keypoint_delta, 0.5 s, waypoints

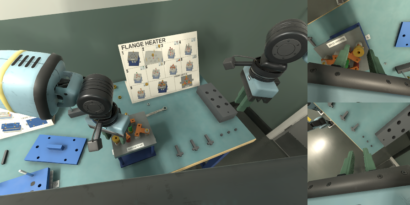R 279 360 293, 1 100 0, 17 0 99, 23. L -126 443 216, 0 100 -1, -95 0 30, 44. Base. Head -7 50. Camera 612, 0 77 64, 100 0 0

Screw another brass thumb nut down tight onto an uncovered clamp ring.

R501500501498499498498500498 L498474505502500488498500512 B501500500 E499498
